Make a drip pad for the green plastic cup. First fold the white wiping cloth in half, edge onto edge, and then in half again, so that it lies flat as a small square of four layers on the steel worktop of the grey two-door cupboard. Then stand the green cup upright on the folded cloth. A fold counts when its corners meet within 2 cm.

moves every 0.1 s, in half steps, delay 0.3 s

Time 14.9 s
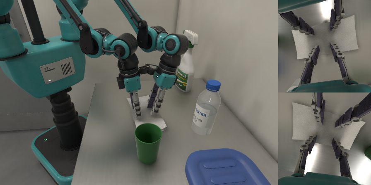C533 R499602378513599503522500403056e420474404 L515602381474596494478500598040e467487445

R498502501500500500490 L498504501500500500490
L498504501500500500490
R499502503500500500490 L498502501500500500490
R499504503500500500490 L499502503500500500496
R499504503500500500490 L499502503500500500490
R497504503500500500490 L498502505
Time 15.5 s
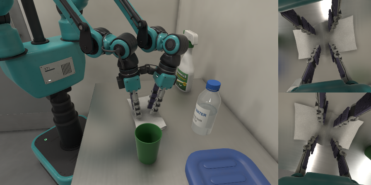C533 R499602378513599503522500403046e420474404 L515602381474596494478500598030e467488445

R498504505502500499490 L498502505500500500490
R498502505502500499490 L498502505500500500490
R498502505500500500490 L497500503500500500497
R498502505500500500492 L498500505
R498502505500500500492 L498502505500500500495
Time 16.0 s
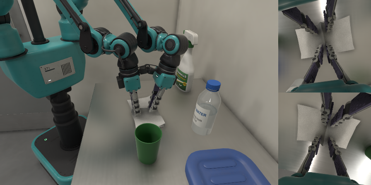C533 R499602379513599503522500403023e420474405 L515602382474596494478500598010e467487445

R498502505500500500495 L498502505
L498502505
R497502503
R498502505 L500502504
L500502504500500500490
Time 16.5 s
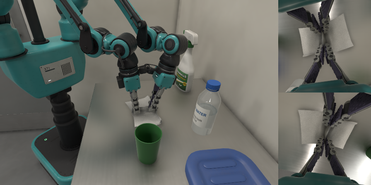C533 R499602379514599503522500403004e420474405 L514602382473596494478500598004e467487446

R496502506 L499502507
hold
hold
hold
hold
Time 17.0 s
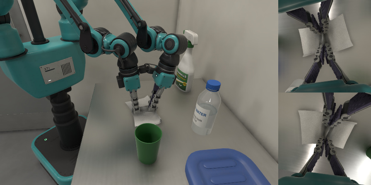C533 R499602380514599502522499403004e420474405 L514602383473596494478500598003e467486446

R499494503 L500494500
R498486501 L500484500
R497466499 L499466498
R498446494 L500448496
R499426487 L499428487499498498500
R501416476500498500500 L501416478499496498500
R505416461500496500500 L504414464
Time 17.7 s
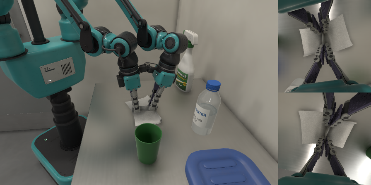C533 R499601380513599503522500403004e419472406 L515601383473596494478500598003e467485446

R506420448500494500500 L508420451500494500500
R509432433499494498500 L510432437500494500500
R511442424499494498500 L511444428500492500500
R511458424499494498500 L510458426500492500500
R511470428500492500500 L509470433499492498500
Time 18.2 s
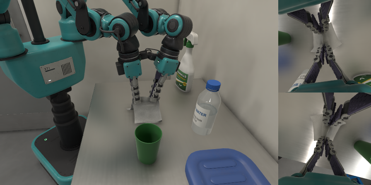C533 R499586375513599503524500403004e413466406 L515586378474596494476500597003e463479447

R507482445 L506480448
R505488461 L504488464
R501492478 L502492480
L501496491498498501500
R498496496
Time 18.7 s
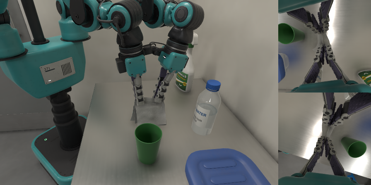C533 R502579361513599504529500404004e412466401 L517578365474596493472499596003e463485443

L498498501500498500500
hold
L498496501
hold
hold
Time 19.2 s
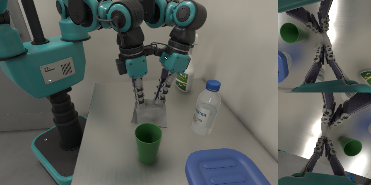C533 R502578358513599504529500404004e412467399 L518578362474596492471500596003e464488442

hold
R499498503
hold
hold
hold
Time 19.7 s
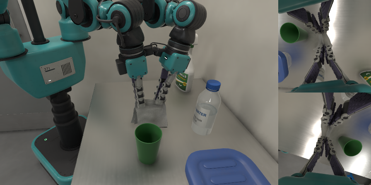C533 R502578358513599504529500404004e412467399 L518578362474596492471500596003e463488442

hold
R494498511487498495500 L496500510485500495500
R490502524472500490500 L492504523470500491500
R485510546453500485500 L486510545453500485500
R479516568440500482500 L479514568440500482500
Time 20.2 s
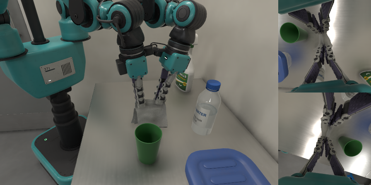C533 R502578358513599504529500404004e412467399 L518578362474596492471500596003e463488442

R474524583433500481500 L473522585435500480500
R470528593435498480500 L471528595437500479500
R470532593453498485500 L469530596454500485500
R469534591 L469534591
R471540584 L471540586490500496500
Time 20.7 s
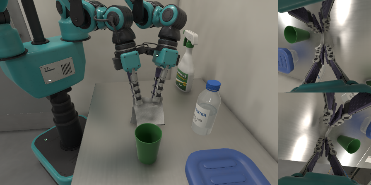C533 R500581366522595476528470409004e410460410 L515581370482592464472530591003e460470453

R471544580497500499500 L473546581
R473548574 L475548574
R475548569 L477550568
R478548561 L480548561
R481546554 L483546553
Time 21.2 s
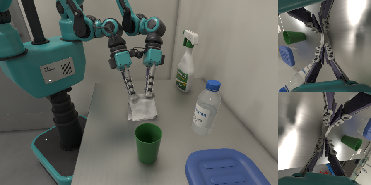C533 R495589384528586457526450417004e414461422 L510589388489583446475550583003e462465462

R487536540 L487538540
R488526529501500502517 L488528529501500502518
R492514517 L492516517
hold
hold
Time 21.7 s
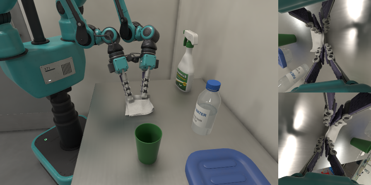C533 R491599395528586457525450417004e420467427 L507598399489583446475551582003e467468463

L498498501502500499500
hold
R497496499 L498496501
R494488502 L498488505
R490476507499500498508 L500478511500500500510
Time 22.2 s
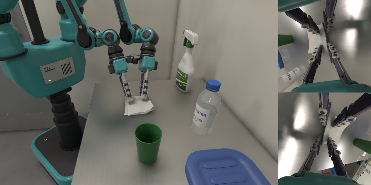C533 R490601398528586457526450417021e421468428 L506601402488583446474550583021e468470464

R482452514 L503454523
R477428512501502497520 L508432529500500500540
R481412482509512490500 L515404526500500500540
R492406445517526480511 L520384517500500500540
R504412407523536473500 L523380508500500500527
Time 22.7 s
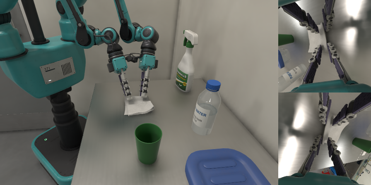C533 R489598398528586457526450417027e419466429 L506598403488583446474550583024e467467465

R512418384525540468513 L522390501500500500524
R516428374526542465500 L517414499
R516436369526544463514 L513438499
R518448364525546461500
R519458360524546459515 L502480499
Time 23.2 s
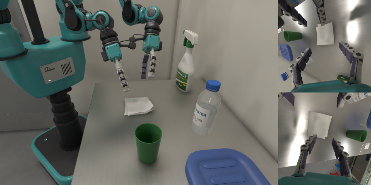C533 R489582388531587461506457410064e406454423 L510578407488584447474549583100e457455473

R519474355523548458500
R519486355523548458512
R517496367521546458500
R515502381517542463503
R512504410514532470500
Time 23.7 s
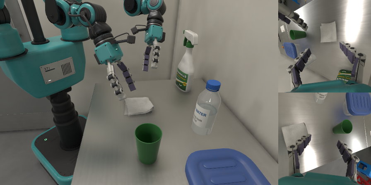C533 R493572362542584465469477408091e399451412 L512571406488584446474550583100e454451476

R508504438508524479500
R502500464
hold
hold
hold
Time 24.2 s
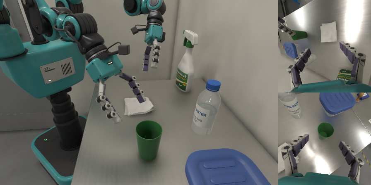C533 R496573340551578463443498418103e401456402 L512571406488583446474550583100e454451476

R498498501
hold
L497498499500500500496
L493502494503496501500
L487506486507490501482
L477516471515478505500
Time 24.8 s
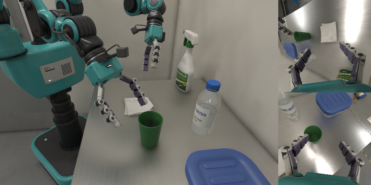C533 R496573338552576462441500420104e401457401 L512571406488583446474550583100e454451476

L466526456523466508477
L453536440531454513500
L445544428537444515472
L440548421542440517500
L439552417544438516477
